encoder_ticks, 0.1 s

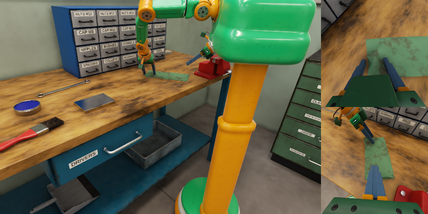R joints 46 6 -89 111 -159 60 35, 270 179 978, 27 70 -67, 94 -35 1, 0. L joints 11 92 -65 90 163 -11 -79, 326 398 896, 54 -15 -83, -17 -98 6, 50. Torso joints 899. Camera -830 361 1293, 88 -3 -48, -1 -100 4
2575,2113,1036,3311,239,2733,2449,0,2174,3094,1314,3071,3908,1926,1152,50,899

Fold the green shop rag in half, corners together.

2577,2109,1037,3304,243,2732,2448,0,2174,3083,1313,3059,3912,1924,1143,43,899
